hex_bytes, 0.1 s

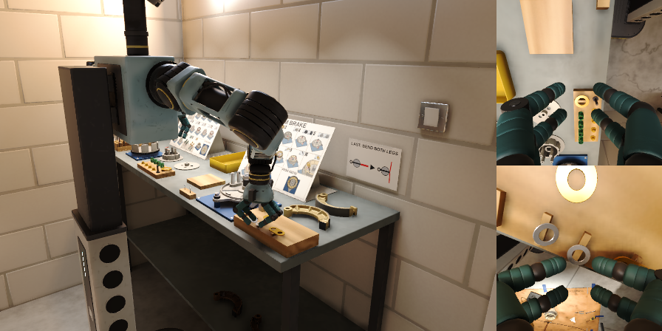R 27 481 983, -3 100 -7, 90 0 -44, 24, tips 19 -20 109, 19 20 109, -19 20 109, -19 -20 109. L -299 327 1525, -1 100 0, -81 0 -59, 32, tips 19 24 131, 19 -24 131, -19 -24 131, -19 23 131. Base. Camera 527, 0 29 96, 100 0 0

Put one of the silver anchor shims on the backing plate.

800800800800800800C8B800800800800800800800800800800800800800800800800800800B74800800800800800800800800800800800800800800800
